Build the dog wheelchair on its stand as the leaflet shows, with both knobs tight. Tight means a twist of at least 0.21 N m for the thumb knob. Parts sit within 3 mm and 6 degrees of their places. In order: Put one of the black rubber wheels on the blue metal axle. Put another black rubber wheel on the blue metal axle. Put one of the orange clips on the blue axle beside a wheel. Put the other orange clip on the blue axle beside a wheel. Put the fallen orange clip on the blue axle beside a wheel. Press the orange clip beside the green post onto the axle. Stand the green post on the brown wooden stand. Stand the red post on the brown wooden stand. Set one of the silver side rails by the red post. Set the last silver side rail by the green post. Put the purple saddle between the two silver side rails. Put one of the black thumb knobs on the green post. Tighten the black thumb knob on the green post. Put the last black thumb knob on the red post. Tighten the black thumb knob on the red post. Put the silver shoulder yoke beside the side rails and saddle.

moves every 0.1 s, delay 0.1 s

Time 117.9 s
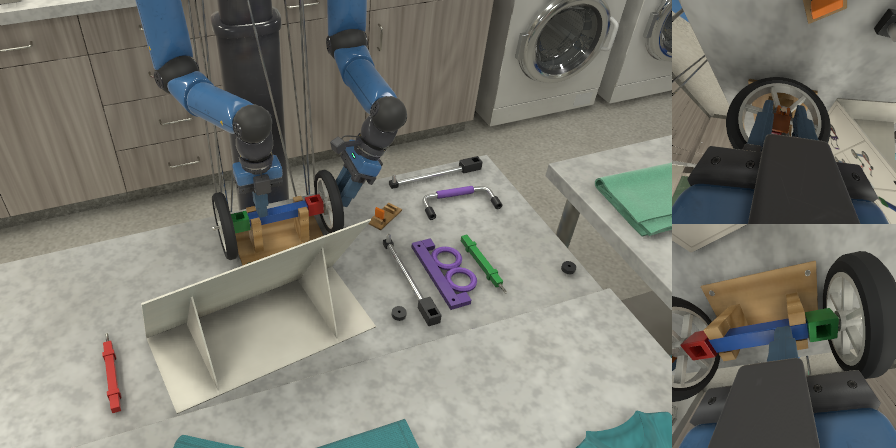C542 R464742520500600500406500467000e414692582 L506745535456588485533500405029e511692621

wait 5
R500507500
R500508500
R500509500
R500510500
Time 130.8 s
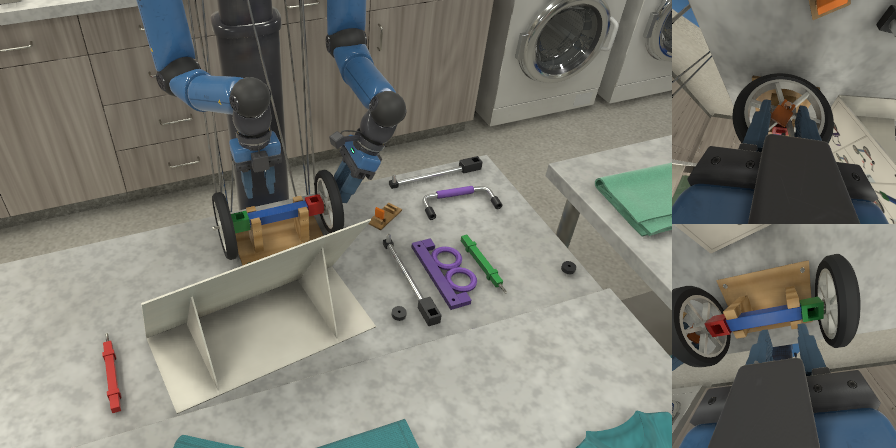C542 R464727520500600500406500467036e416691580 L506743536455588484533500405035e511692622

hold
L500500499
hold
L500500499
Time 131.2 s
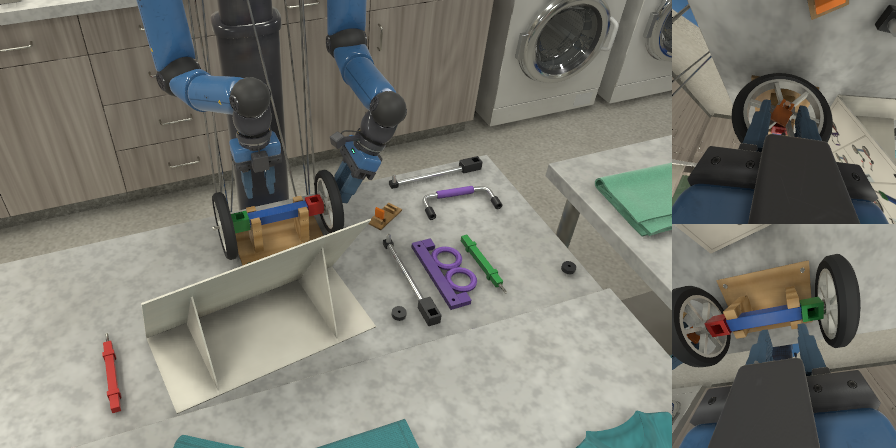C542 R464727520500600500406500467036e416691580 L506743536455588484533500405035e511692622

L501500499
hold
L500499500
hold
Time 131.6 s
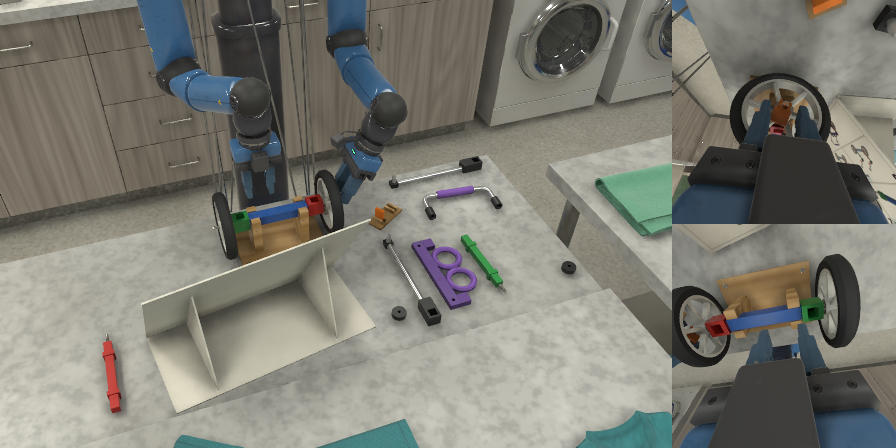C542 R464727520500600500406500467036e416691580 L506743535455588484533500405035e511692621

hold
hold
L500500500501500500500
hold
